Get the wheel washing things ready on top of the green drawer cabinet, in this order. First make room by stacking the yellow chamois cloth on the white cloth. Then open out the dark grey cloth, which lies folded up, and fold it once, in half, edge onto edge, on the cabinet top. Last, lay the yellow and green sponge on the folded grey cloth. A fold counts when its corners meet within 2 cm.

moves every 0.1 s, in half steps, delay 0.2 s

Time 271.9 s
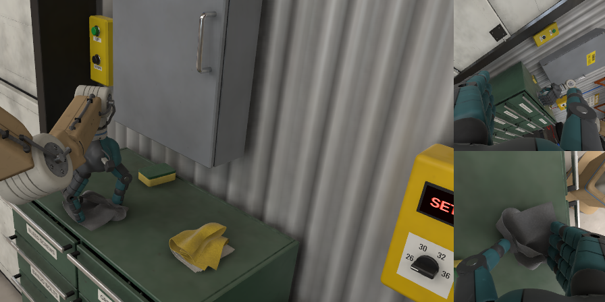C524 R430652502500600501415501447084t500445680i543554683m514554683r486554683l457554683e426589418 L287634523589503545525413457156t500596680i543407684m514407684r486407684l457407684e243591421

Rt500505500i500495500m500495500r500495500l500495500
Ri500496500m500496500r500496500l500496500
Rt500501500
Ri500497500m500497500r500497500l500497500
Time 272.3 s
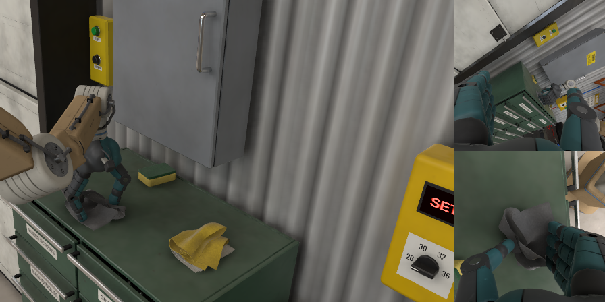C524 R430652502500600501415500447068t500454680i543547683m514547683r486547683l457547683e426589418 L287634523589503545525413457156t500596680i543407684m514407684r486407684l457407684e243591421

hold
R500496498500500500500
R500482496500500498500t500499500
R500464496t500498500i500500501m500500501r500500501l500500501
R500452492500506496500t500492500i500507500m500507500r500507500l500507500
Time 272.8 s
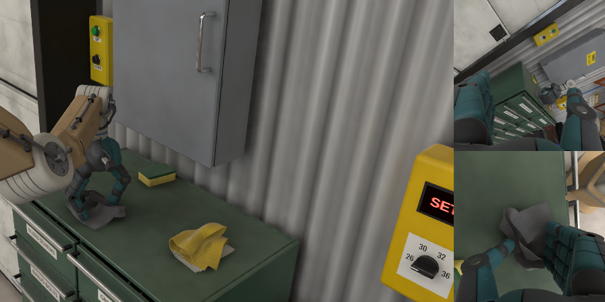C524 R430651502499600500415500447065t500454680i543544683m514544683r486544683l457544683e426589418 L288634523589503545525413457156t500596680i543407684m514407684r486407684l457407684e243591421

R502448490500514498500t500497500i500501500m500501500r500501500l500501500
R506448488500520500500t500493501i500506500m500506500r500506500l500506500
R508450488498524500500t500498500i500501500m500501500r500501500l500501500
R510452490498526500500t500493500i500507500m500507500r500507500l500507500
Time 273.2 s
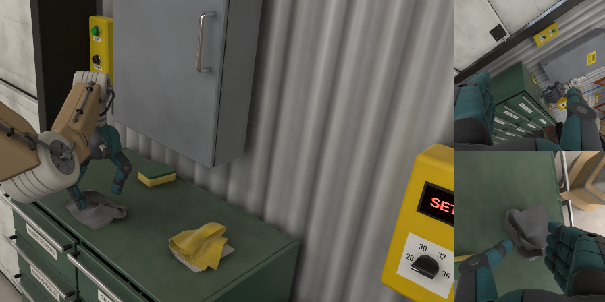C524 R431642501502600501412502453071t500450680i543547683m514547683r486547683l457547683e429588417 L288634523589503545525413457156t500596680i543407684m514407684r486407684l457407684e243591421

R508450490500526500500t500488500i500511500m500511500r500511500l500511500
R506466490500516500500t500483500i500516500m500516500r500516500l500516500
Rt500480500i500518500m500518500r500518500l500518500
R498496496
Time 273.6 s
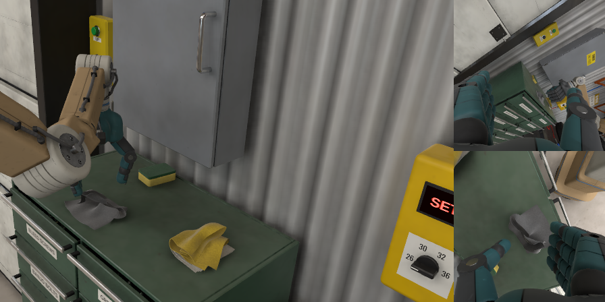C524 R433632499502600501405502470087t500443680i543555684m514555684r486555684l457555684e434584417 L288634524589503545525413457156t500596680i543407684m514407684r486407684l457407684e243591421

hold
hold
R498496498500544500500t500502500i500498500m500498500r500498500l500498500
R500496496500588500500t500508500i500492500m500492500r500492500l500492500
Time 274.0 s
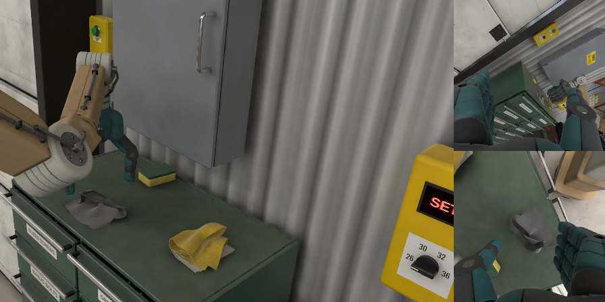C524 R433632499502600500405502470118t500427680i543570684m514570684r486570684l457570684e434584417 L288634523589503545525413457156t500596680i543407684m514407684r486407684l457407684e243591421

R500496496502604500500t500512500i500488500m500488500r500488500l500488500
R498496498502602500500t500512500i500488500m500488500r500488500l500488500
R498494498502604500500t500512500i500488500m500488500r500488500l500488500
R498494496502604500500t500512500i500488500m500488500r500488500l500488500
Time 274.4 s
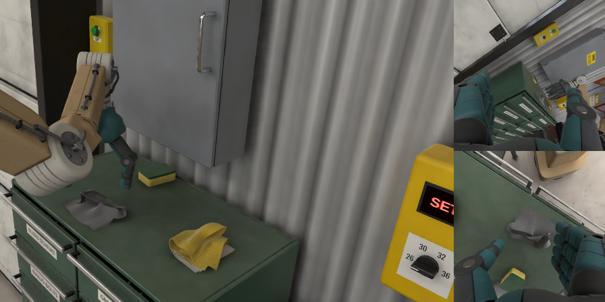C524 R433632499501600500405501531103t500434680i543562684m514562684r486562684l457562684e434584417 L288634523589503545525413457156t500596680i543407684m514407684r486407684l457407684e243591421

R498496496502602500500t500512500i500488500m500488500r500488500l500488500
R498498496502602500500t500512500i500488500m500488500r500488500l500488500
R498496496502604500500t500512500i500488500m500488500r500488500l500488500
R498496496502602500500t500512500i500488500m500488500r500488500l500488500
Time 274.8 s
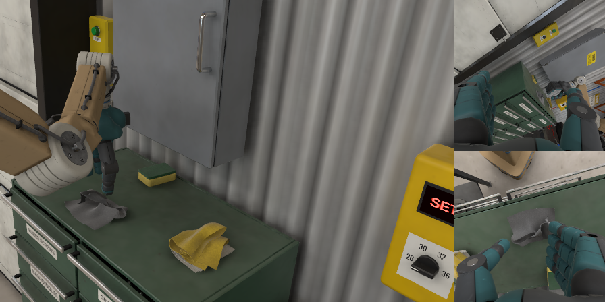C524 R433632499502600500455501589077t500446680i543548684m514548684r486548684l457548684e434584417 L288634523589503545525413457156t500596680i543407684m514407684r486407684l457407684e243591421

R498496496502602500500t500512500i500488500m500488500r500488500l500488500
R496500492504594500500t500512500i500488500m500488500r500488500l500488500
R486526472512558496500t500512500i500487500m500487500r500487500l500487500
R478554452520520492500t500512500i500488500m500488500r500488500l500488500
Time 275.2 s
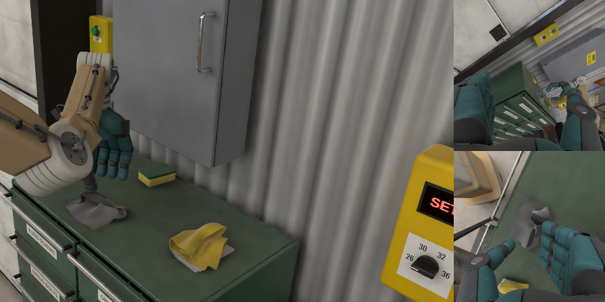C524 R433632499502600500531500595052t500457681i543535684m514535684r486535684l457535684e434584417 L288634523589503545525413457156t500596680i543407684m514407684r486407684l457407684e243591421

R480554456518502494500t500512500i500494500m500494500r500494500l500494500
R490538474t500503499i500499499m500499499r500499499l500499499
R496530492502498500500t500510498i500495499m500495499r500495499l500495499
R500530500t500504500i500498500m500498500r500498500l500498500
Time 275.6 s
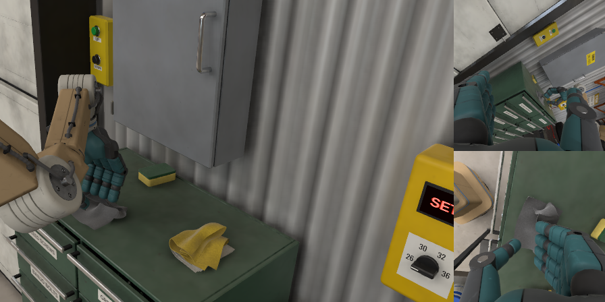C524 R430643491506599511547487587028t500470681i543523684m514523684r486523684l457523684e433593403 L288633523589503545525414456156t500596680i543407684m514407684r486407684l457407684e243591421

R500530500500500500500t500504500
R496526496t500502500
R496514492t500510497i500495499m500495499r500495499l500495499
Rt500501500i500499500m500499500r500499500l500499500
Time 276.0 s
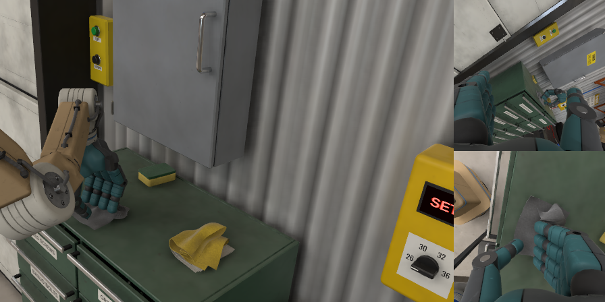C524 R430650492506599511547488588021t500474680i543521683m514521683r486521683l457521683e431595401 L288634524589503545525413457156t500596680i543407684m514407684r486407684l457407684e243591422

Rt500500501i500501500m500501500r500501500l500501500
hold
hold
hold
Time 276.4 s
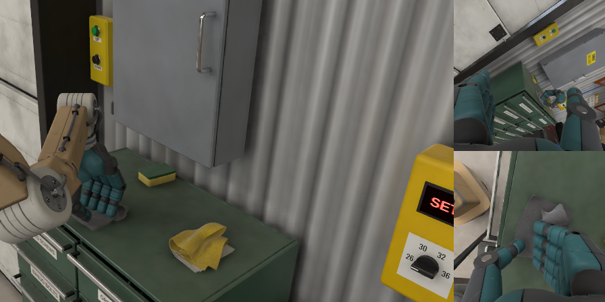C524 R430651491506599511547487588018t500477680i543520683m514520683r486520683l457520683e431596401 L288634523589503545525413457156t500596680i543407684m514407684r486407684l457407684e243591421

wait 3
R498498498
R500500500
R498500498
R498502498
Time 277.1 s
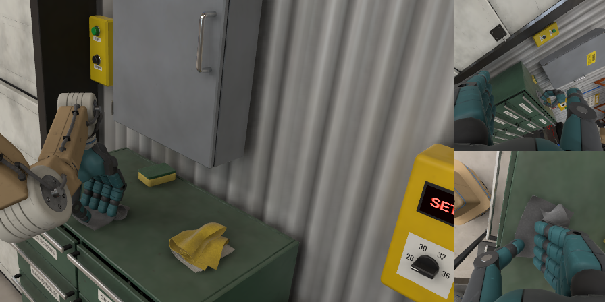C524 R430651491506599511547487588020t500475680i543521683m514521683r486521683l457521683e430596401 L288634523589503545525413457156t500596680i543407684m514407684r486407684l457407684e243591421

hold
hold
hold
R500500500498500502500t500493500i500506500m500506500r500506500l500506500
R504500506494500504500t500492500
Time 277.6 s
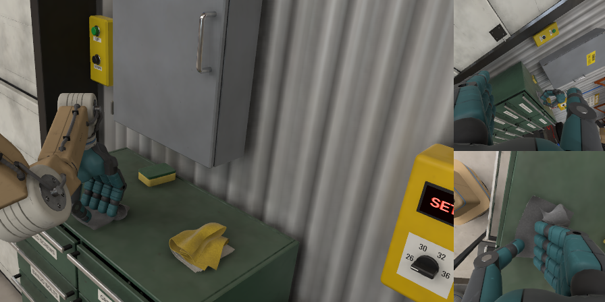C524 R430651491506599511547488588020t500476680i543521683m514521683r486521683l457521683e430595401 L288633523589503545525413457156t500596680i543407684m514407684r486407684l457407684e243591422

R506502510492500504500t500492500
R506500510492500504500t500487500i500508500m500508500r500508500l500508500
R506500510494500504500t500491500i500504500m500504500r500504500l500505500
R508498510496500502500t500485500i500509500m500509500r500509500l500510500
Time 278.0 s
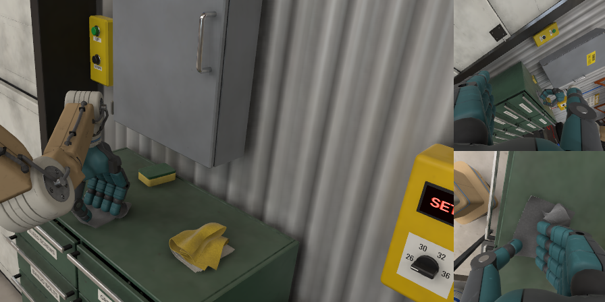C524 R431651493503600506547493588031t500470680i543526683m514526683r486526683l457526683e430594405 L288633523589503545525413457156t500596680i543407684m514407684r486407684l457407684e243591422

R506498508t500490500i500504500m500504500r500504500l500504500
R504498508500500500500t500486500i500510500m500508500r500508500l500509500
R504498508t500490500i500507500m500505500r500505500l500505500
R504498510500500500500t500486500i500512500m500509500r500509500l500509500
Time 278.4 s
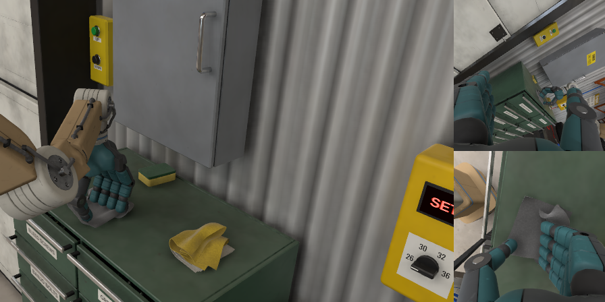C524 R433651496502600503547497588050t500459680i543534683m514534683r486534683l457534683e430591410 L288634523589503545525413457156t500596680i543407684m514407684r486407684l457407684e243591421

R504498510t500490500i500509500m500506500r500506500l500506500
R506498510500500500500t500486500i500514500m500511500r500509500l500509500
R506498510t500491500m500509500r500506500l500506500
R506498510t500487499i500517499m500513500r500511500l500510500
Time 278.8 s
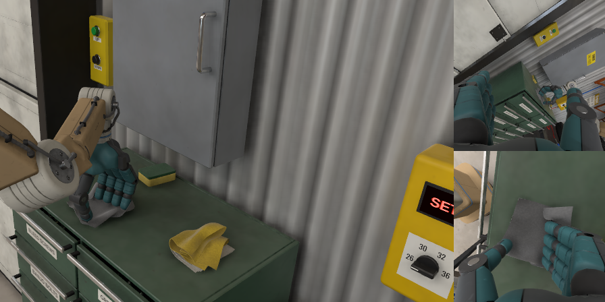C524 R434652499501600502547498588068t500449680i543542683m514542683r486542683l457542683e430590413 L288634523589503545525413457156t500596680i543407684m514407684r486407684l457407684e243591421

R504498508t500491499m500506500r500506500l500505500
R504498508500500500500t500488499i500518498m500509500r500509500l500508500
R504498510m500505500r500505500l500505500
R506498510t500487499i500520498m500509500r500509500l500511500
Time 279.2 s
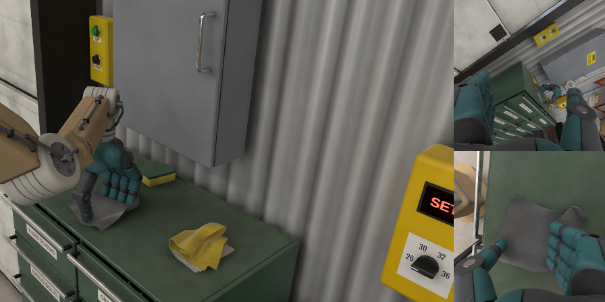C524 R436652501501600501547499588090t500438679i543554683m514554683r486554683l457554683e430588416 L288634523589503545525413457156t500596680i543407684m514407684r486407684l457407684e243591421

R506498510t500498501i500516498m500504500r500504500l500505500
R504498508t500497501i500520497m500507500r500507500l500507500
R504498508t500501502i500517498m500503501r500503501
R504498510t500495501i500522497m500507501r500507501l500507501
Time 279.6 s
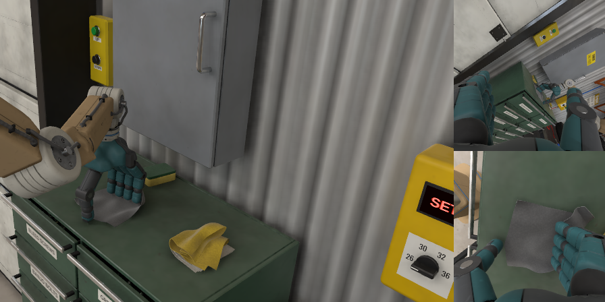C524 R437652504500600501547499588110t500429679i543564683m514564683r486564683l457564683e429586419 L288634523589503545525413457156t500596680i543407684m514407684r486407684l457407684e243591421

R506498510t500498501i500517498m500502501r500502501l500502501
R506498510t500493500i500521496m500505500r500505500l500505500
R504498506t500488500i500525495m500508500r500508500l500508500
Rt500481499i500531493m500513500r500513500l500513500
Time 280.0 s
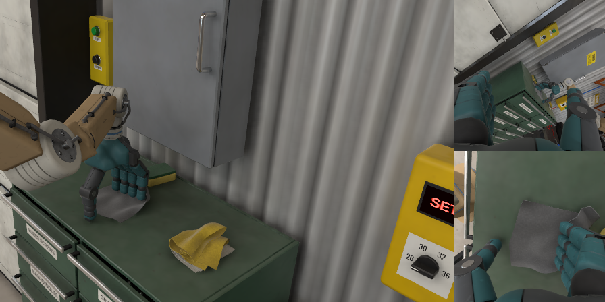C524 R439652507500600501547499588124t500425680i543574683m514574683r486574683l457574683e428584423 L288634523589503546525413457156t500596680i543407684m514407684r486407684l457407684e243591421

R498498498t500476498i500530494m500509502r500509502l500509502
R498498496500500500500t500481497i500531490m500510501r500510501l500510501
Rt500491499i500510499
Rt500500501i500507499
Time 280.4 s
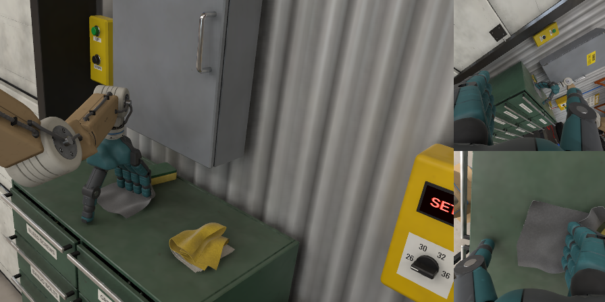C524 R439653508500600501547499588157t500406680i543591683m514591683r486591683l457591683e428584424 L288634524589503545525413457156t500596680i543407684m514407684r486407684l457407684e243591421

Rt500503502i500503500
Ri500503499l500496502
Rt500503502
R498494498496500502500t500503501i500502499
